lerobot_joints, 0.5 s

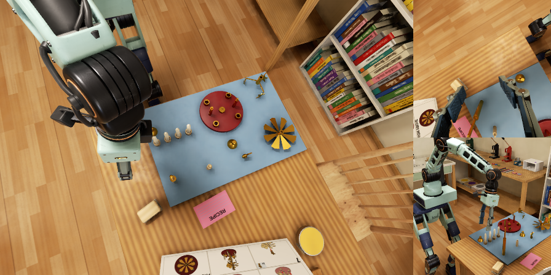R joints 3 39 18 80 -27 66 -54, 607 18 228, 3 -24 -97, -97 22 -9, 76. Torso joints 346. Base. Camera 737 122 701, -22 19 -96, 36 93 10
{"j1.pos": 2.9, "j2.pos": 39.2, "j3.pos": 17.7, "j4.pos": 79.9, "j5.pos": -27.4, "j6.pos": 65.7, "j7.pos": -53.7, "grip.pos": 55, "t1.pos": 346.3, "forward.pos": 0.0, "left.pos": 0.0, "turn_left.pos": 0.0}

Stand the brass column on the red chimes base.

{"j1.pos": 1.5, "j2.pos": 55.7, "j3.pos": 21.8, "j4.pos": 54.9, "j5.pos": -20.3, "j6.pos": 72.6, "j7.pos": -58.4, "grip.pos": 55, "t1.pos": 346.4, "forward.pos": 0.0, "left.pos": 0.0, "turn_left.pos": 0.0}
